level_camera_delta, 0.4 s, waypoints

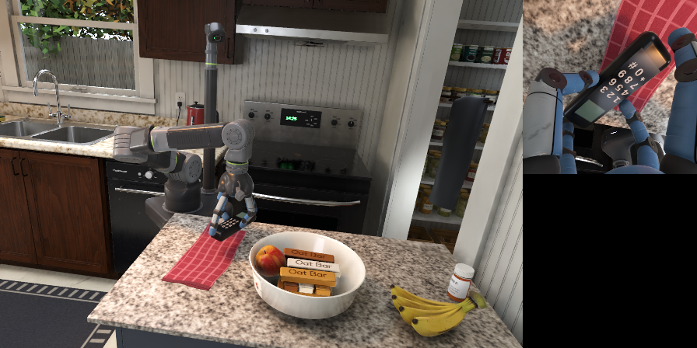R -46 446 880, 0 100 0, -81 0 58, 42, tips 0 -29 146, 89 0 145, 0 29 145, -94 0 144. Camera 1444, 2 32 95, 100 -7 0

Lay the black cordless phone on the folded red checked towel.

R449510461500460500485t500515494i500500500m500479491r499500500
